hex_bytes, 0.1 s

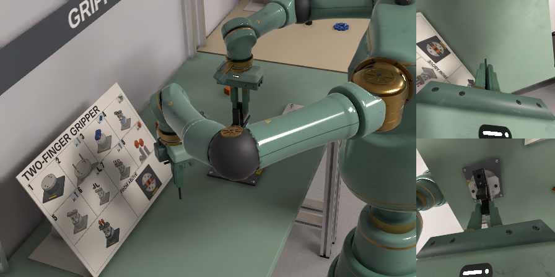R 35 887 1385, -1 100 0, -92 0 39, 17. L -120 907 1114, 0 100 0, 40 0 -92, 4. Base. Camera 1923, -3 58 81, 100 6 0

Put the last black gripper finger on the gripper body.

7FF7FC7FF8047F7801B60800800800800800800FFF800800800
